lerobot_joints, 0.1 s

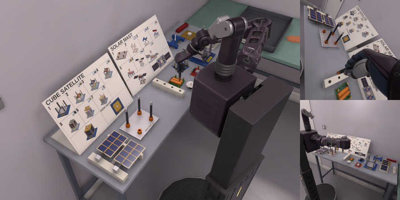R joints 104 75 -113 132 85 -44 2, 385 -172 190, 0 0 -100, 57 82 0, 4, tips 13 30 105, 20 48 105, 5 46 106, -8 34 50, -18 34 44. Torso joints 738. Base. Camera -336 673 1099, 52 -46 -71, -66 -75 0
{"j1.pos": 104.3, "j2.pos": 75.3, "j3.pos": -113.5, "j4.pos": 132.0, "j5.pos": 84.7, "j6.pos": -43.6, "j7.pos": 1.9, "grip.pos": 5, "thumb_x.pos": 13.1, "thumb_y.pos": 30.5, "thumb_z.pos": 105.0, "index_x.pos": 19.6, "index_y.pos": 48.4, "index_z.pos": 105.2, "middle_x.pos": 5.0, "middle_y.pos": 46.3, "middle_z.pos": 105.6, "ring_x.pos": -8.2, "ring_y.pos": 33.6, "ring_z.pos": 49.8, "little_x.pos": -18.1, "little_y.pos": 34.2, "little_z.pos": 44.5, "t1.pos": 737.8, "forward.pos": 0.0, "left.pos": 0.0, "turn_left.pos": 0.0}

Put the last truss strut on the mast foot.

{"j1.pos": 109.8, "j2.pos": 67.3, "j3.pos": -112.5, "j4.pos": 136.8, "j5.pos": 81.6, "j6.pos": -45.9, "j7.pos": 17.7, "grip.pos": 0, "thumb_x.pos": 13.1, "thumb_y.pos": 41.3, "thumb_z.pos": 101.1, "index_x.pos": 18.7, "index_y.pos": 43.6, "index_z.pos": 103.6, "middle_x.pos": 4.6, "middle_y.pos": 40.8, "middle_z.pos": 103.0, "ring_x.pos": -8.2, "ring_y.pos": 34.7, "ring_z.pos": 48.4, "little_x.pos": -18.0, "little_y.pos": 34.4, "little_z.pos": 43.7, "t1.pos": 735.9, "forward.pos": 0.0, "left.pos": 0.0, "turn_left.pos": 0.0}
